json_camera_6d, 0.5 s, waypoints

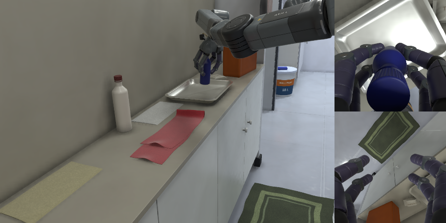R 559 -322 1280, 7 93 36, -95 17 -26, 79, tips 22 -49 176, 22 49 176, -22 49 176, -22 -49 176. L 191 -210 1460, -15 75 64, 85 -23 47, 20, tips 23 18 174, 22 -21 174, -22 -27 176, -22 26 175. Camera 1320, -7 -93 -36
{"right": {"position": [0.559, -0.322, 1.280], "rotation": [0.307, 0.324, -0.895, -0.949, 0.170, -0.264], "gripper": 0.079, "thumb": [0.022, -0.049, 0.176], "index": [0.022, 0.049, 0.176], "middle": [-0.022, 0.049, 0.176], "ring": [-0.022, -0.049, 0.176]}, "left": {"position": [0.191, -0.210, 1.460], "rotation": [-0.504, -0.616, 0.605, 0.851, -0.235, 0.470], "gripper": 0.020, "thumb": [0.023, 0.018, 0.174], "index": [0.022, -0.021, 0.174], "middle": [-0.022, -0.027, 0.176], "ring": [-0.022, 0.026, 0.175]}}

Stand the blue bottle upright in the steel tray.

{"right": {"position": [0.559, -0.322, 1.280], "rotation": [0.307, 0.323, -0.895, -0.949, 0.169, -0.265], "gripper": 0.080, "thumb": [0.022, -0.050, 0.176], "index": [0.022, 0.050, 0.176], "middle": [-0.022, 0.050, 0.176], "ring": [-0.022, -0.050, 0.176]}, "left": {"position": [0.230, -0.218, 1.526], "rotation": [-0.444, -0.643, 0.625, 0.887, -0.214, 0.410], "gripper": 0.005, "thumb": [0.022, 0.004, 0.168], "index": [0.022, 0.001, 0.165], "middle": [-0.022, 0.001, 0.165], "ring": [-0.022, -0.002, 0.165]}}
